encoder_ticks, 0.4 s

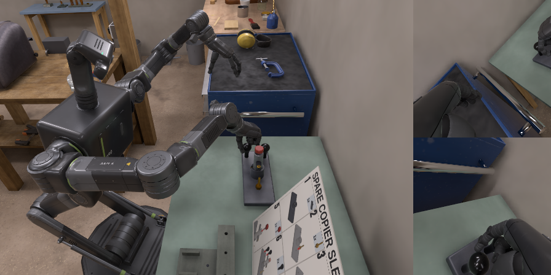R joints 107 -2 -91 73 -105 60 -142, 545 183 893, 0 0 -100, 73 69 0, 20, tips 4 22 125, 25 70 125, 7 45 69, -10 42 62, -22 41 55. L joints 27 93 25 114 94 -93 25, 393 430 1058, 0 0 -100, -100 0 0, 96, tips 15 12 123, 21 -106 124, 4 -106 125, -13 -107 122, -28 -104 102. Torso joints 175. Base. Camera 681 -625 1617, -26 72 -64, 95 30 -6
3263,2022,1013,2884,853,2731,434,20,4,22,125,25,70,125,7,45,69,-10,42,62,-22,41,55,2351,3101,2327,3341,3115,992,2328,96,15,12,123,21,-106,124,4,-106,125,-13,-107,122,-28,-104,102,175,0,0,2048

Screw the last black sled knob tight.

3263,2022,1013,2884,853,2731,434,0,8,45,123,25,49,121,7,45,68,-10,42,62,-21,41,55,2351,3101,2327,3340,3115,992,2328,96,15,12,123,21,-106,124,4,-106,125,-13,-107,122,-28,-104,102,175,0,0,2048
